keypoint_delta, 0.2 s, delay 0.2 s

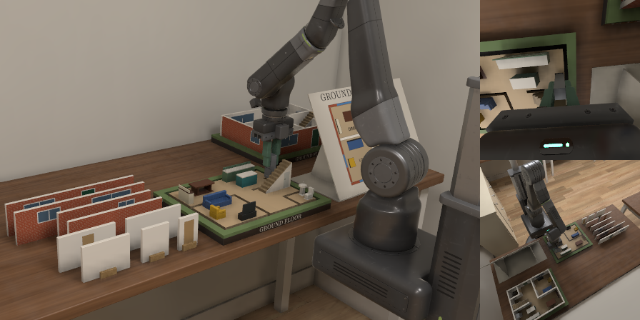R 118 581 1575, 0 100 0, 76 0 64, 19. Base. Camera 1460, 2 35 94, 100 -6 0

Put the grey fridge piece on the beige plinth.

R499506501507501505492501493 B500500500
